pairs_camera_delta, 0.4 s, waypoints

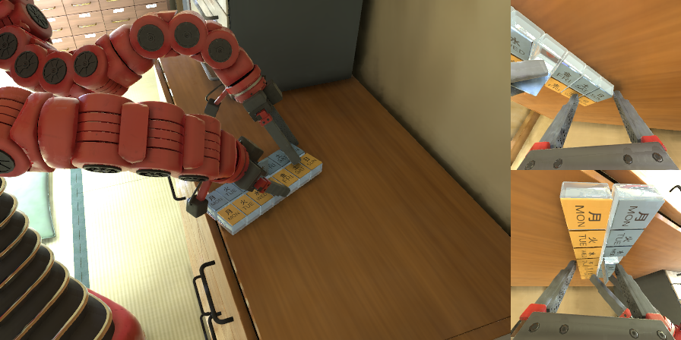R 21 12 779, 42 17 89, -68 -59 43, 70. L 72 -40 848, 57 73 38, 2 -47 88, 64. Camera 573, -1 -74 -67

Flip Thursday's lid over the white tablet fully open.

R: position x=-1 y=-7 z=-3 grip=-1 | L: position x=+0 y=+4 z=+3 rotation rx=+0.7 ry=-0.4 rz=+0.5 grip=-2
